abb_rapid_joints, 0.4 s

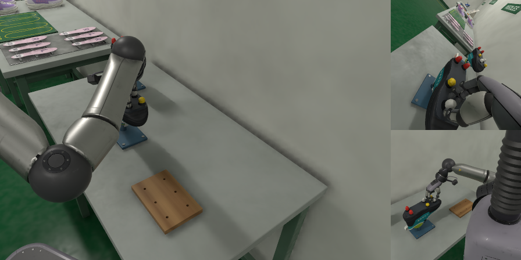R joints 145 115 46 124 92 74 156, 371 -303 184, -1 -1 -100, 76 65 -1, 14, tips 11 26 105, 20 53 105, 5 51 105, -8 36 46. Torso joints 777. Base. Camera -194 -743 619, 73 31 -61, 40 -92 2
MoveAbsJ [145.0,114.8,46.1,124.1,92.2,74.4,155.7], vmax, fine, tool0;
g_MoveTo 13.7;
Set_thumb [11.0,25.8,104.5];
Set_index [20.0,53.0,105.0];
Set_middle [4.8,51.2,104.8];
Set_ring [-8.2,35.8,46.5];
Set_torso [777.5];
Set_base [0.0,0.0,0.0];

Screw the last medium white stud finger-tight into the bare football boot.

MoveAbsJ [147.5,86.1,28.6,102.4,129.0,83.2,91.1], vmax, fine, tool0;
g_MoveTo 25.5;
Set_thumb [12.2,19.9,104.5];
Set_index [20.0,57.5,105.0];
Set_middle [4.8,58.4,104.8];
Set_ring [-8.2,34.8,50.5];
Set_base [0.0,0.1,0.0];
